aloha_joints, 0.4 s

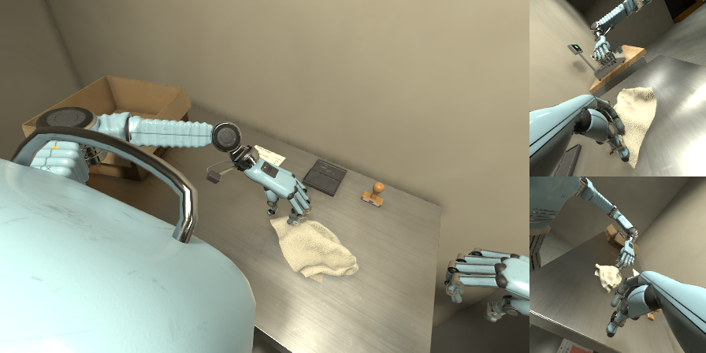R joints 61 88 -44 69 140 -89 -80, 498 -360 1024, 0 0 -100, 18 98 0, 36, tips 16 63 127, 25 116 128, 7 116 127, -11 117 123, -28 119 106. L joints 81 68 -71 100 123 -45 -43, 532 45 951, 0 -1 -100, -20 98 -1, 38, tips 16 -62 127, 25 -116 127, 7 -116 127, -11 -117 123, -27 -120 107. Torso joints 329. Camera 135 -91 1462, 66 33 -68, 51 -85 9
[1.421, 1.179, -1.237, 1.737, 2.153, -0.779, -0.753, 0.35, 0.016, -0.062, 0.127, 0.025, -0.116, 0.127, 0.007, -0.116, 0.127, -0.011, -0.117, 0.123, -0.027, -0.120, 0.107, 1.070, 1.540, -0.767, 1.206, 2.447, -1.562, -1.389, 0.34, 0.016, 0.063, 0.127, 0.025, 0.116, 0.128, 0.007, 0.116, 0.127, -0.011, 0.117, 0.123, -0.028, 0.119, 0.106, 0.329]

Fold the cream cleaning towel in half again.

[1.406, 1.147, -1.216, 1.691, 2.182, -0.833, -0.827, 0.35, 0.016, -0.062, 0.128, 0.025, -0.116, 0.127, 0.006, -0.116, 0.127, -0.011, -0.117, 0.123, -0.027, -0.120, 0.107, 1.071, 1.538, -0.767, 1.204, 2.446, -1.563, -1.389, 0.33, 0.016, 0.062, 0.127, 0.025, 0.116, 0.128, 0.007, 0.116, 0.127, -0.011, 0.117, 0.123, -0.028, 0.120, 0.106, 0.329]
